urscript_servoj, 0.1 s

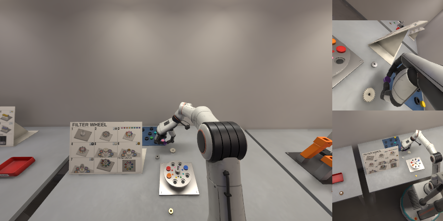R joints -2 27 84 12 90 -133, 621 149 51, 1 1 -100, -10 100 1, 10, tips 25 44 154, 25 86 157, 9 64 89, -14 61 79, -31 59 72. Torso joints 384. Base. Camera 33 154 629, 88 -2 -47, -3 -100 0
servoj([-0.0268, 0.4653, 1.4712, 0.2144, 1.5669, -2.3235])
rq_move(237)
set_thumb([0.025, 0.044, 0.154])
set_index([0.025, 0.086, 0.157])
set_middle([0.009, 0.064, 0.089])
set_ring([-0.014, 0.061, 0.079])
set_little([-0.031, 0.059, 0.072])
set_torso([0.384])
set_base([0.000, 0.000, 0.0000])

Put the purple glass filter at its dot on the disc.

servoj([0.0201, 0.3400, 1.6335, 0.2158, 1.5476, -2.3345])
rq_move(255)
set_thumb([0.025, 0.048, 0.153])
set_index([0.026, 0.081, 0.155])
set_little([-0.030, 0.058, 0.073])
set_base([0.000, 0.000, 0.0001])
